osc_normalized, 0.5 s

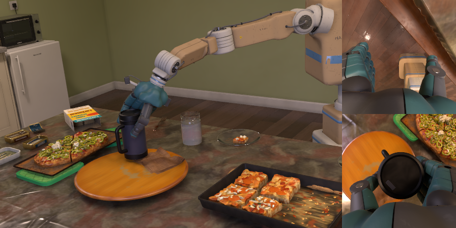R 310 -996 158, 5 -57 -82, -100 -9 0, 79, tips 0 -51 180, 43 53 183, 14 53 183, -14 53 183, -43 53 183. L 652 241 94, -2 0 -100, 0 -100 0, 156, tips 0 97 180, 43 -93 183, 14 -93 183, -14 -93 183, -43 -93 183. Camera 1952 -1021 728, -95 10 -31, 13 99 -9

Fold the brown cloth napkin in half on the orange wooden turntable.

[-0.004, 0.008, 0.000, 0.000, 0.000, 0.000, 0.18, 0.000, 0.000, 0.000, 0.000, 0.000, 0.000, 0.000, 0.000, 0.000, 0.000, 0.000, 0.000, 0.000, 0.000, 0.000, 0.000, 0.000, 0.000, 0.000, 0.000, 0.000, -1.00, 0.000, 0.000, 0.000, 0.000, 0.000, 0.000, 0.000, 0.000, 0.000, 0.000, 0.000, 0.000, 0.000, 0.000, 0.000]
